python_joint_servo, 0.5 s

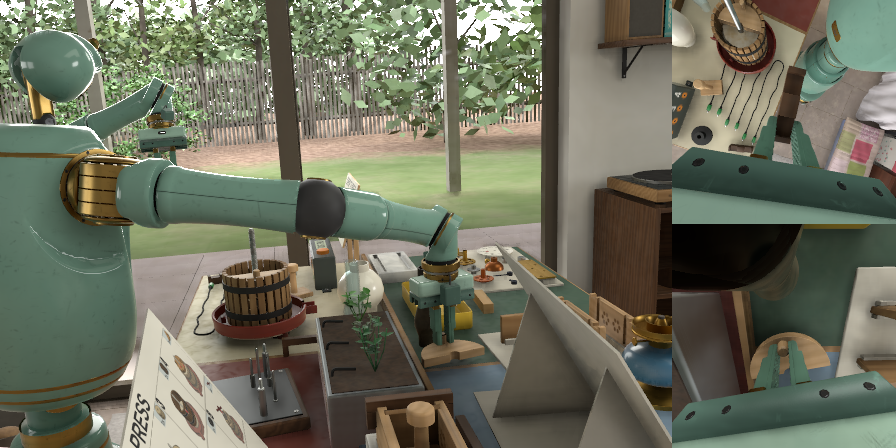R joints 86 56 -97 56 119 -85 -38, 535 -519 853, 0 0 -100, 88 -47 0, 14. L joints 104 50 -72 106 163 -126 -15, 418 193 1138, -18 -29 -94, -85 53 0, 21. Torso joints 318. Base. Camera -366 -1143 1332, 70 68 -22, 69 -72 -7
right.servo_j([1.493, 0.986, -1.700, 0.980, 2.070, -1.478, -0.660])
right.gripper.move(0.014)
left.servo_j([1.812, 0.881, -1.258, 1.845, 2.840, -2.194, -0.258])
left.gripper.move(0.021)
torso.move(0.318)
base.move(0.000, 0.000, 0.000)

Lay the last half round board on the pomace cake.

right.servo_j([1.752, 1.067, -1.713, 1.117, 2.195, -1.796, -0.472])
right.gripper.move(0.000)
left.servo_j([1.810, 0.881, -1.257, 1.845, 2.837, -2.193, -0.260])
left.gripper.move(0.000)
